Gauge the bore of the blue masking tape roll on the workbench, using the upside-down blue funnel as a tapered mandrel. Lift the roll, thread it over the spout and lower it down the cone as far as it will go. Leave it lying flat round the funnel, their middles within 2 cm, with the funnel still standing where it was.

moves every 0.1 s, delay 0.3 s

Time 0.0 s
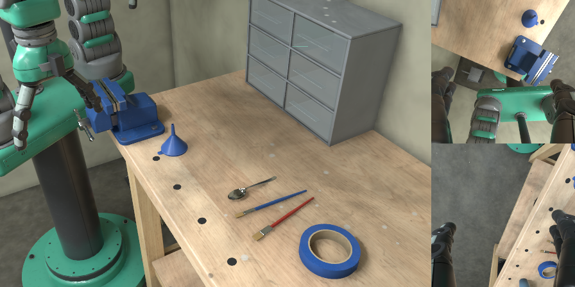C537 R432600399500600500561500579126t500425646i512574647m488574647e386519442 L463579504500600500439500421126t500575645i512426647m488426647e422508552

hold
R504499500500504499500
R510500499499509498500
R517500497499516497500
R525501496499522496500
R533502496499527495500
R538503495499529494500
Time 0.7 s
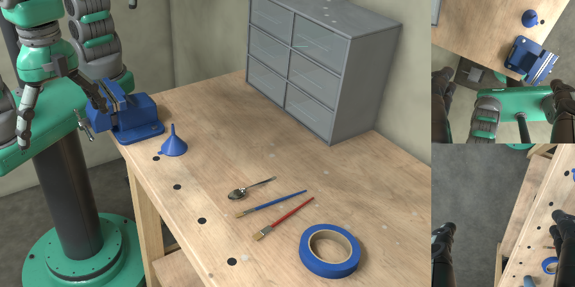C537 R436600399502600499571499570126t500425646i512574647m488574647e389520442 L463579504500600500439500421126t500575645i512426647m488426647e422508552

R542504493500530493500
R543505493500530492500
R543506494501530492500
R542508494502530493500
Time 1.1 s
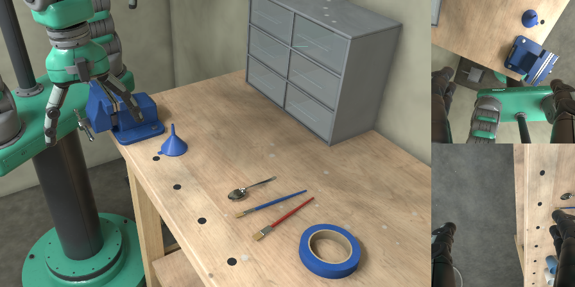C537 R452601397509600496593493535126t500425646i512574647m488574647e399523440 L463579504500600500439500421126t500575645i512426647m488426647e422508552

R542508494502530492500
R542508494502530491500
R542511494503530491500
R542511494504529491500
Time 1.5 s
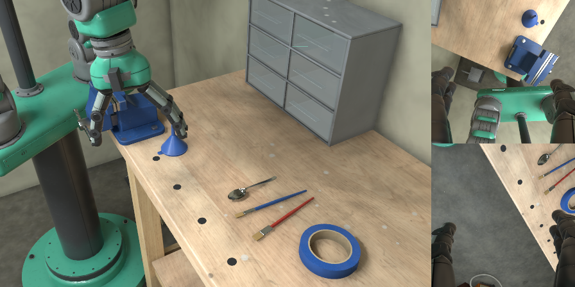C537 R470603394516598493598483490126t500425646i512574647m488574647e410529438 L463579504500600500439500421126t500575645i512426647m488426647e422508552

R542511494504529490500
R542514494504529490500
R541514494505529490500
R541514494506529490500
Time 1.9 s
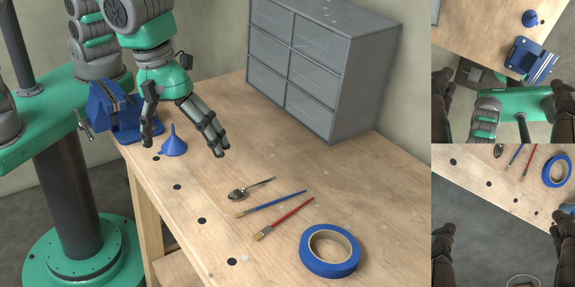C537 R489608391524597490582474448126t500425646i512574647m488574647e420537434 L463579504500600500439500421126t500575645i512426647m488426647e422508552

R540517494507529490500
R540517494506528489500
R540518494507528488500
R539520494508528489500
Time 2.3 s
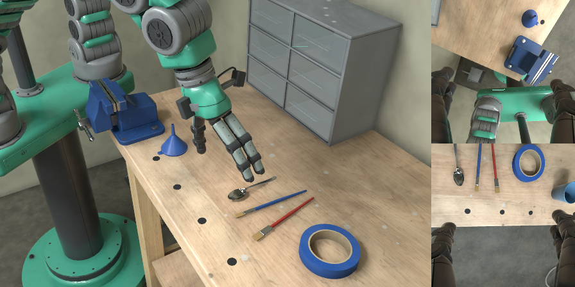C537 R507614389531594487548473417126t500425646i512574647m488574647e431547431 L463579504500600500439500421126t500575645i512426647m488426647e422508552

R538520494508528489500
R538522494509527488500
R534521494509526488500
R530520495509525488500
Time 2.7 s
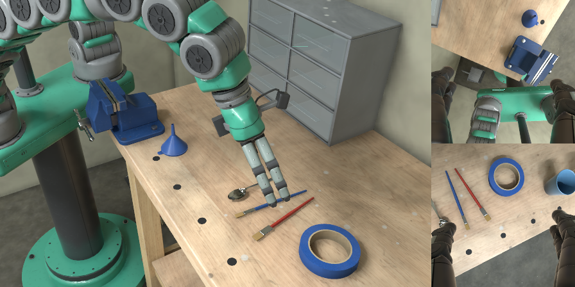C537 R524622387538591484506480402126t500425646i512574647m488574647e441559428 L463579504500600500439500421126t500575645i512426647m488426647e422508552

R523515497508521490500
R516511498506516492500
R509507498503510495500
R503503499501504498500
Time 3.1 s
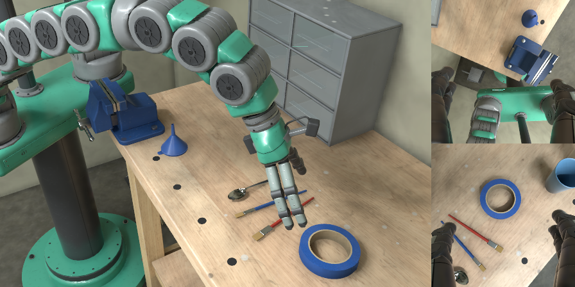C537 R537630385545587481469496405126t500425646i512574647m488574647e449569426 L463579504500600500439500421126t500575645i512426647m488426647e422508552

R500501499
hold
hold
R503504499
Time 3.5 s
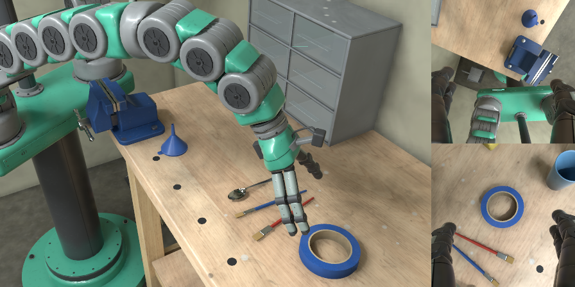C537 R539632385547586480460500408126t500425646i512574647m488574647e450570427 L463579504500600500439500421126t500575645i512426647m488426647e422508552

R508512497
R514523494500500499500
R519533492
R520538493499500498500
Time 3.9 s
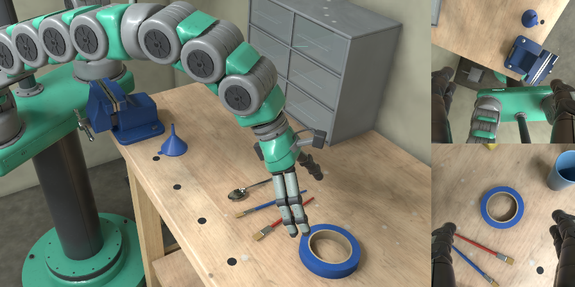C537 R541634384547586480460500408126t500425646i512574647m488574647e451573426 L463579504500600500439500421126t500575645i512426647m488426647e422508552

R518539494
R514535496
R509529497
R505521499
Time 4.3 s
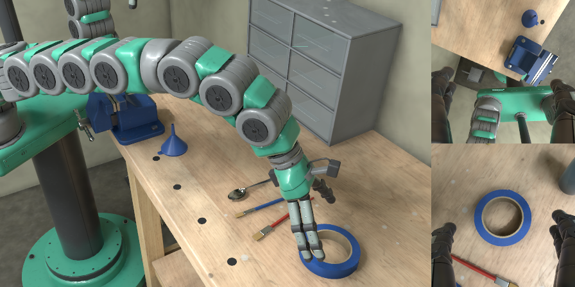C537 R549649381548585479460500408126t500425646i512574647m488574647e458590423 L463579504500600500439500421126t500575645i512426647m488426647e422508552

R502514499
R501507500
hold
hold
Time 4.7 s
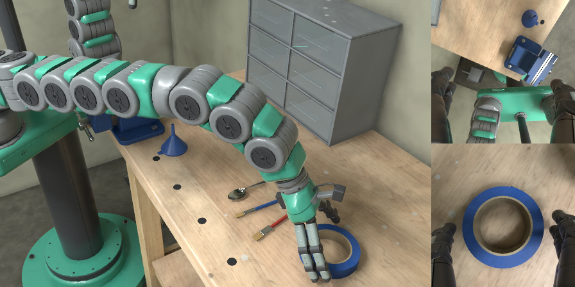C537 R551659380548585479461500408126t500425646i512574647m488574647e460598422 L463579504500600500439500421126t500575645i512426647m488426647e422508552

hold
Rt500506500i500494500m500494500
Rt500512500i500488500m500488500
Rt500511500i500489500m500489500
Rt500509499i500490499m500490499
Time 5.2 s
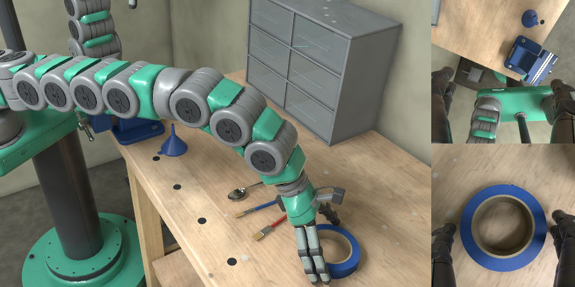C537 R551659380549585479460500408126t500425646i512573647m488573647e460597422 L463579504500600500439500421126t500575645i512426647m488426647e422508552

Rt500507500i500489500m500489500
Rt500501501i500501500m500501500
R500500500t500502502i500499501m500499501
Rt500508503i500494502m500495502
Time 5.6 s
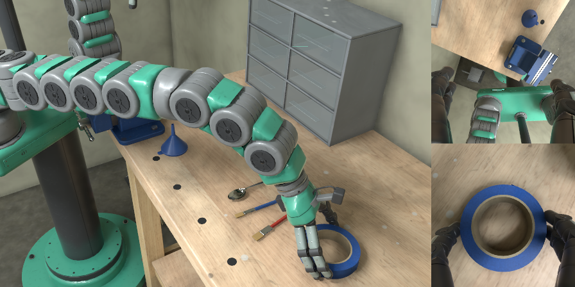C537 R551659380549585479460500408105t500437645i512560647m488560647e460597422 L463579504500600500439500421126t500575645i512426647m488426647e422508552

Rt500511503i500490502m500490502
Rm500491501
Rt500514501i500488501m500488501
Rm500489500
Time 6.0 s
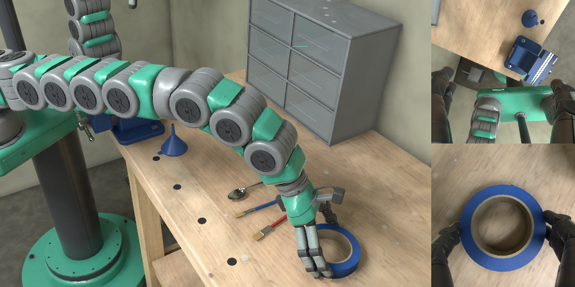C537 R551659380549585479460500408103t500438647i512559647m488558647e460597422 L463579504500600500439500421126t500575645i512426647m488426647e422508552

Rt500513501
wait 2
R500498500
R499494501
R496486502
R493476504
R491470506e490474503
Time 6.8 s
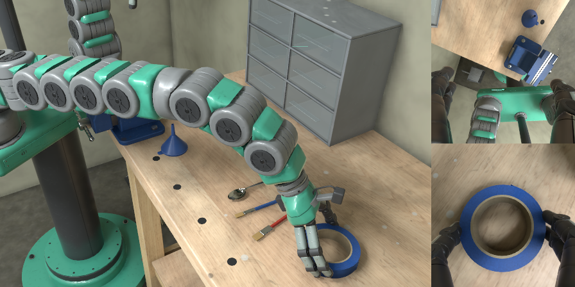C537 R551658380549585479460500408104t500438646i512559647m488558647e460597422 L463579504500600500439500421126t500575645i512426647m488426647e422508552

R489469508
R489476507
R491480507
R494487504
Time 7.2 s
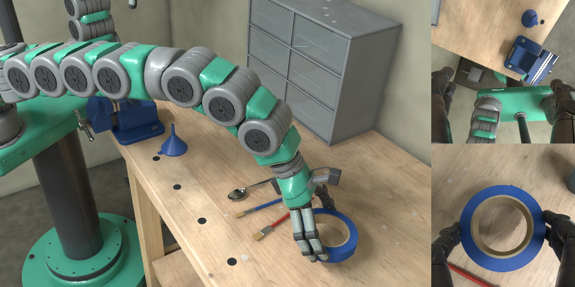C537 R548647382549584479460500408104t500438646i512559647m488558647e456585424 L463579504500600500439500421126t500575645i512426647m488426647e422508552

R497496502
hold
hold
R499499501500499500500
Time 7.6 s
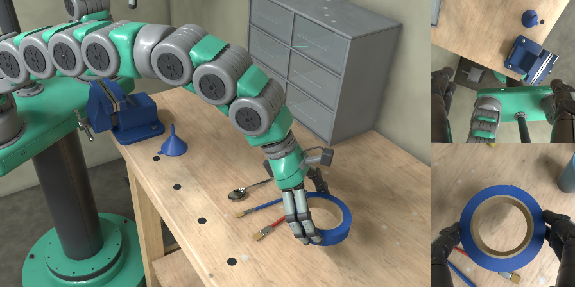C537 R545641384549585479460500408104t500438646i512559647m488558647e453578426 L463579504500600500439500421126t500575645i512426647m488426647e422508552

R497496503500496500500
R493493507500493500500
R488488512500488500500
R484485516500484500500
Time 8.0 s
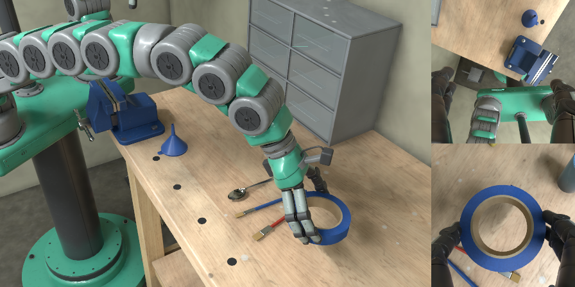C537 R544641385549585480463500407104t500438646i512559647m488558647e453577426 L463579504500600500439500421126t500575645i512426647m488426647e422508552

R478487521501482501500
R475488527501481501500
R473493530500481501500
R472497531500480501500
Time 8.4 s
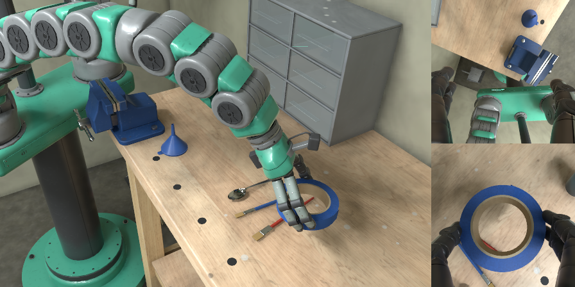C537 R537636392553585491483500401104t500438646i512559647m488558647e445567427 L463579504500600500439500421126t500575645i512426647m488426647e422508552

R472499530501480501500
R472498530501480501500
R472500530501480501500
R473499530501480501500
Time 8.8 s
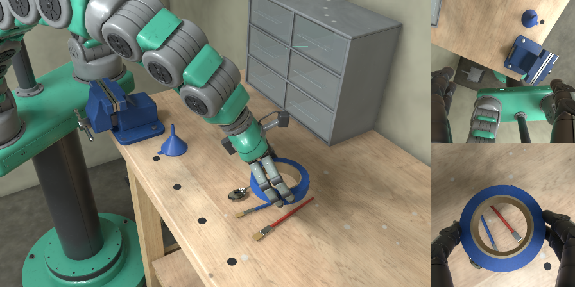C537 R525634405553584506512499401103t500438646i512559647m488558647e435556430 L463579504500600500439500421126t500575645i512426647m488426647e422508552

R472499530500481501500
R472500530500480501500
R472501530501480501500
R473499529501480501500
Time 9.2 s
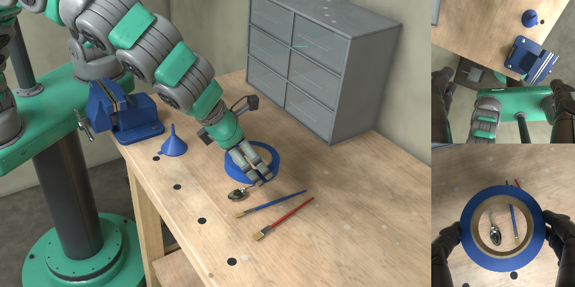C537 R513634418550584520539499408103t500438646i512559647m488558647e427550432 L463579504500600500439500421126t500575645i512426647m488426647e422508552

R473499530501480501500
R472501530501480502500m500488501
R472501530500480502500
R473500530500480501500
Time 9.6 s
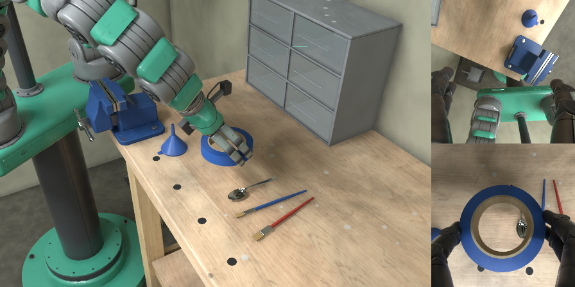C537 R501634432542584533564499423103t500438646i512559647m488558647e420546433 L463579504500600500439500421126t500575645i512426647m488426647e422508552

R473499529501480500500
R473500530501480501500
R472501531500480502500
R473502530500480501500
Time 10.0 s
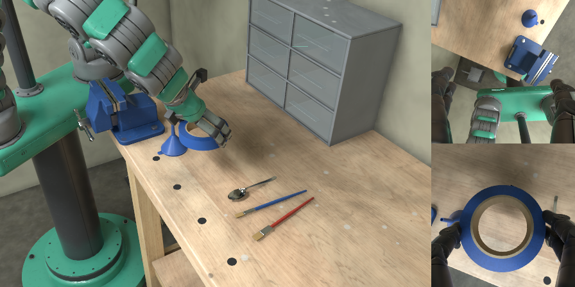C537 R488634445531585544583499444103t500438646i512559647m488558647e416543436 L463579504500600500439500421126t500575645i512426647m488426647e422508552

R477503525501481501500
R481503521501483501500
R485503516500486501500
R490503511500489501500
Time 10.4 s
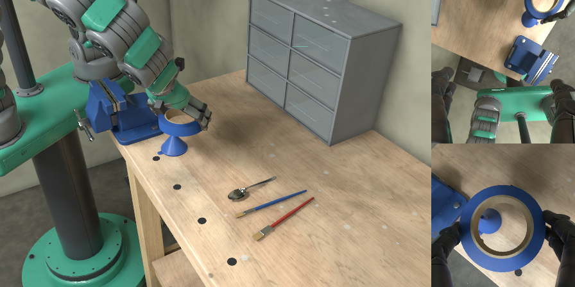C537 R476635458516585550595499470103t500438646i512559647m488558647e414542440 L463579504500600500439500421126t500575645i512426647m488426647e422508552

R495502506
hold
hold
hold
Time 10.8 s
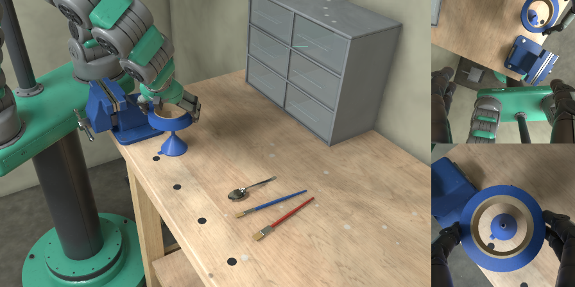C537 R471636463508585552599500485103t500438646i512559647m488558647e416542442 L463579504500600500439500421126t500575645i512426647m488426647e422508552

R501507500
R502515501
R502524501
R501530500
R500531500
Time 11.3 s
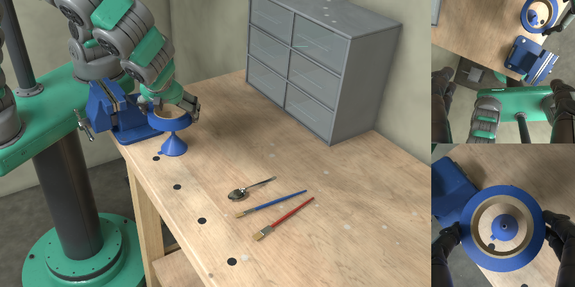C537 R472638463508585552599500485103t500438646i512559647m488558647e417544441 L463579504500600500439500421126t500575645i512426647m488426647e422508552

R500528500
R500522500
R500516500
R500511500
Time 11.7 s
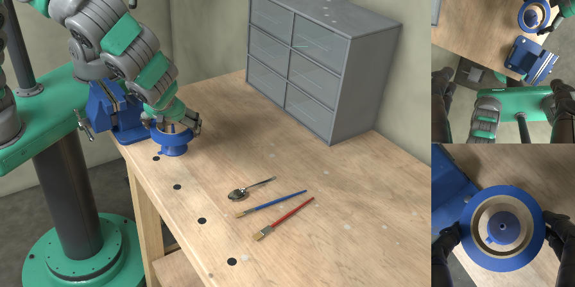C537 R472651463507585553599501485103t500438646i512559647m488558647e421551438 L463579504500600500439500421126t500575645i512426647m488426647e422508552

R500507500
R500505500
R500503500
R500502500
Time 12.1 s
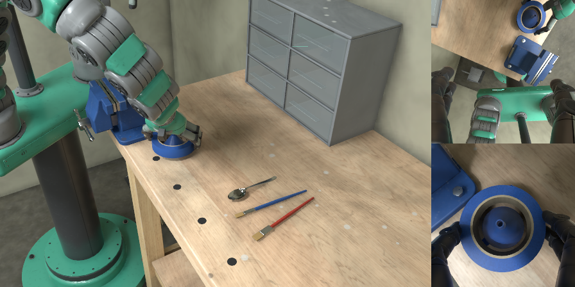C537 R472657463507585553599501485103t500438646i512559647m488558647e423554437 L463579504500600500439500421126t500575645i512426647m488426647e422508552

hold
hold
hold
Rt500506501i500495500m500494501
